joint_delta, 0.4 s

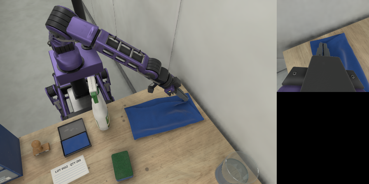R joints -1 42 45 93 -22 17 -14, 551 422 39, 32 59 -74, 87 -49 0, 3. Torso joints 45. Camera 915 10 751, -54 26 -80, 43 90 0

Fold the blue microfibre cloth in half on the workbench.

R486507491494498495505503
